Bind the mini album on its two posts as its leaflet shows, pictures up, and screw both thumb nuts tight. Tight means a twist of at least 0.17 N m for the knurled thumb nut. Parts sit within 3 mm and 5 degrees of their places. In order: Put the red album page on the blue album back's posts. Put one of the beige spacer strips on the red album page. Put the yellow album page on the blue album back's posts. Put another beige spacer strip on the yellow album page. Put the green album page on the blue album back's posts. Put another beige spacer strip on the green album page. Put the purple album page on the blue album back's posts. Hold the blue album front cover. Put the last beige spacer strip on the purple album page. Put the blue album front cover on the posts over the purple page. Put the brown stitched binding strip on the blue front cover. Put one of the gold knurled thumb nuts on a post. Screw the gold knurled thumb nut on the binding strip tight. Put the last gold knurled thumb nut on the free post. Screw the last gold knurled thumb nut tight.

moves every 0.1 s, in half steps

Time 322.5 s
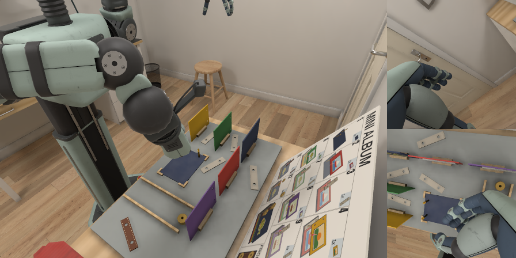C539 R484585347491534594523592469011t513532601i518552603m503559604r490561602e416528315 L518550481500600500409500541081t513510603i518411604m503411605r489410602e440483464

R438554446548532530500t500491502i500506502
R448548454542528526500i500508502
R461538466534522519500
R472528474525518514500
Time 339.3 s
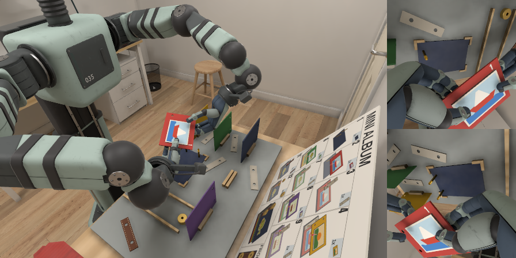C539 R481598354513487598489598515001t513532604i518546605m504545605r489544602e412554307 L491596371405500467500400500020t512477604i518444605m504445606r489446602e490545437

hold
Lm500499500r500498500
L503498505t500504500i500496500m500496500r500495500
L511498508t500505500i500495500m500495500r500495500
R497498504498502501500 L519498515498502496500
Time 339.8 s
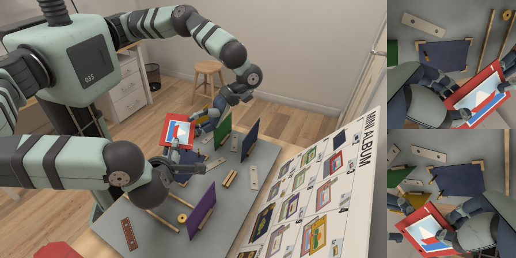C539 R481598354513487598489598515001t513532604i518546605m504545605r489544602e412554307 L492596371405500467500400500026t512480604i518441606m504441606r489441602e490545436

R497500504497504499500 L522498523496504488500
R495504507492508497500 L523496533491506478500
R489508510485514496500 L524496544489508468500
R485510510477522494500 L517498552485510456500
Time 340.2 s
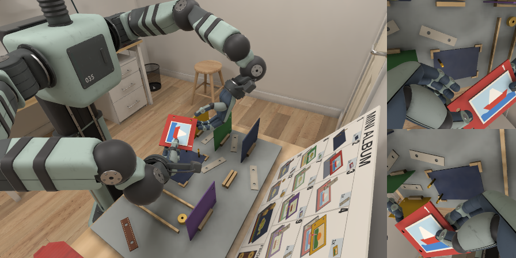C539 R481599355519492598491599510001t513532604i518546605m504545605r489544602e407556305 L498596377405512471486401506030t512482604i518439606m504439606r489439602e491540442

R481514512470528493500 L508498556480512445500
R481514512467532492500t499510496i500493497 L502496559479514439500
R482516513467532492500 L502496564479516439500
R486520512470530493500 L500496564479516439500
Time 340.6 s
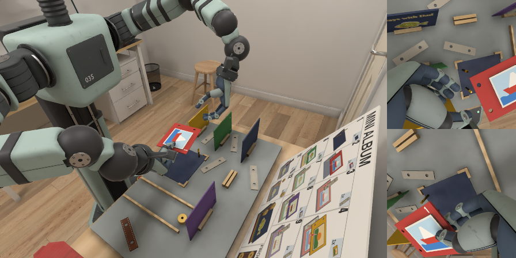C539 R478604356540512591496599488001t513532604i518545605m504545605r489544602e394557302 L500597389415546476448417523030t512482604i518439606m504439606r489439602e495531465

R488526508472526494500 L500496564478516437500
R490528507479520497500 L499498565478516437500
R492528506486512498500 L498500568479514439500
R495524504493506499500 L498502568479514439500
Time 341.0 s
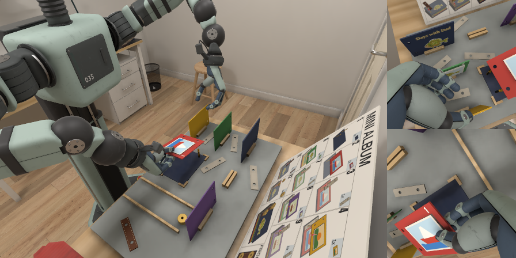C539 R476610357553525581496596473001t513532604i518545605m504545605r489544602e391558301 L501598403440576474422453541030t512482604i518439606m504439606r489439602e491526489

R499516503496502500500 L497504566479516439500
R501508502 L496510555481514447500
L494518543485510456500
R498500501 L493524526489508468500
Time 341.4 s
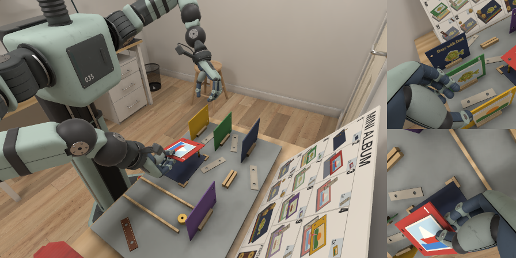C539 R476612358554526580496596471001t513532604i518545605m504545605r489544602e392558301 L502600414470589466416492554030t512482604i518439606m504439606r489439602e485532509

L493524512492506479500
L495520503496502488500
L496512495
L496506495
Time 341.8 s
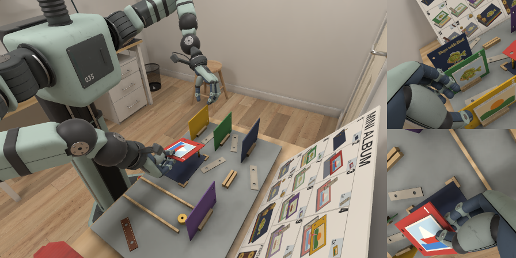C539 R476612358554526580496596471001t513532604i518545605m504545605r489544602e391558301 L501605415479591463417503556030t512482604i518439606m504439606r489439602e484536512

L497502499
hold
hold
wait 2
R499498498 L499498498e503508501
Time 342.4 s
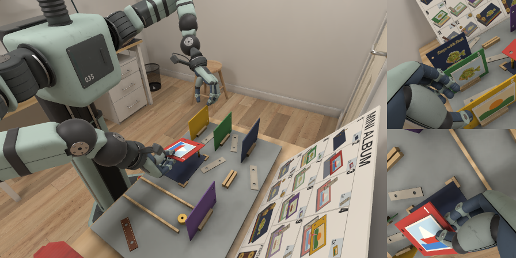C539 R476612358554526580496596471001t513532604i518545605m504545605r489544602e391558301 L501605415479591463417503556030t512482604i518439606m504439606r489439602e484537512

Le504508498
hold
hold
hold
R497506504502502504500
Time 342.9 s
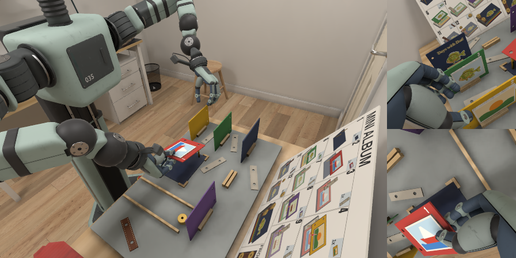C539 R476612357554526580496596471001t513532604i518545605m504545605r489544602e391558301 L501605415479591463417503556030t512482604i518439606m504439606r489439602e485538512

R496512506504504505500
R496514506504506505500
R497514504503504505500
R497512504502502504500
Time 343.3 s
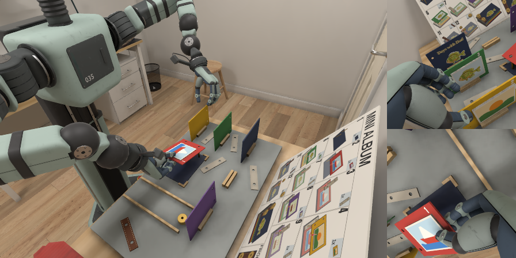C539 R476615358556526579491596474001t513532604i518545605m504545605r489544602e392559301 L501605414479591464417503556030t512482604i518439606m504439606r489439602e485538512

R497508499
R496506497
R496504495
R494502496
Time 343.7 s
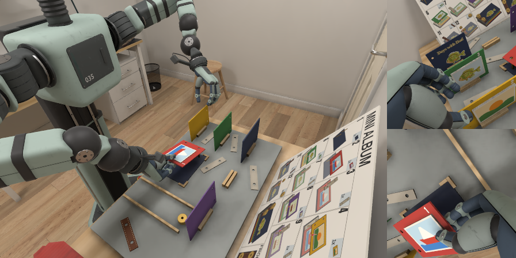C539 R476617358556526579491596475001t513532604i518545605m504545605r489544602e392560301 L501605415479591464417503556030t512482604i518439606m504439606r489439602e485538512

R494502496
R495502498
R497504499
R497506499
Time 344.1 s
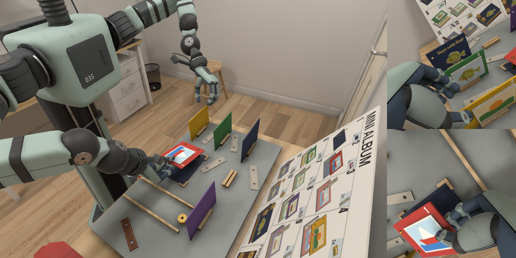C539 R475618357556526579491596475001t513532604i518545605m504545605r489544602e391560301 L501605415479591463417503556030t512482604i518439606m504439606r489439602e485538512

R497506499
hold
hold
hold
R499502503498500501500
